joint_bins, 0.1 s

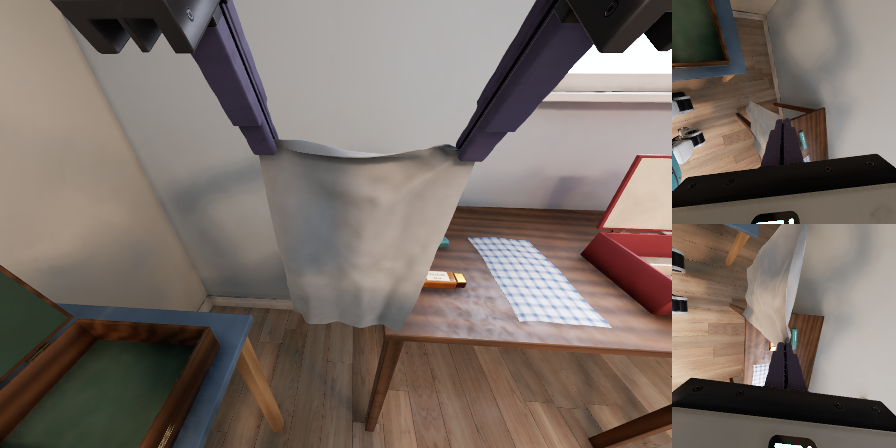R joints 140 32 -82 105 110 -102 -14, 395 -109 463, 53 0 -85, 85 0 53, 2. L joints 150 31 -94 105 -64 95 -16, 395 105 464, 53 0 -85, 85 1 53, 2. Torso joints 360. Base. Head 5 35. Camera 158 8 526, 81 7 -58, 9 -100 0

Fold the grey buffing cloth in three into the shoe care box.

128 128 128 128 128 128 128 1 128 128 128 128 128 128 128 0 128 128 128 132 128 128
